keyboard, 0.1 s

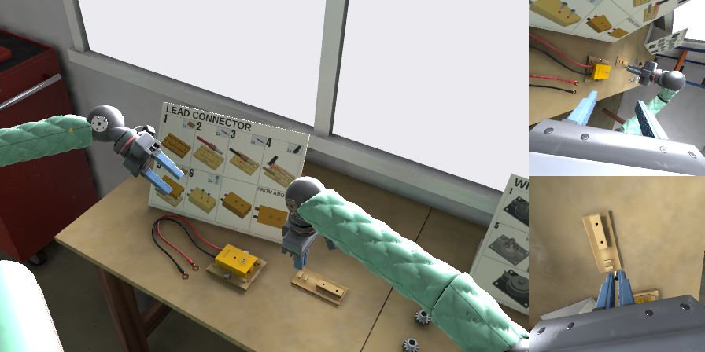R 97 913 749, 0 100 0, -51 0 -86, 8. L -212 782 883, 76 53 -39, 47 -85 -24, 67. Base. Camera 1858, 1 65 76, 100 -1 0

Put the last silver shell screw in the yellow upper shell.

R> a25 r2 w8 x8
